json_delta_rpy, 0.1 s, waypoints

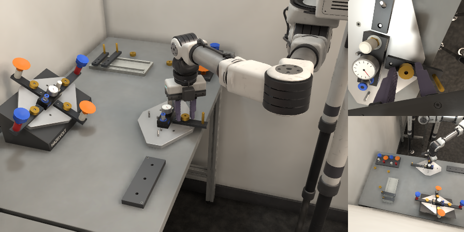R 554 126 903, 0 0 -100, -86 -51 0, 32. Base. Camera 289 1085 1573, 25 -79 -56, -96 -29 -1

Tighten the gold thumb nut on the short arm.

{"arm": {"position": {"x": 0.4, "y": -0.4, "z": -0.3}, "rotation": {"roll": 0.0, "pitch": -0.1, "yaw": -0.3}, "grip": 0.00}}
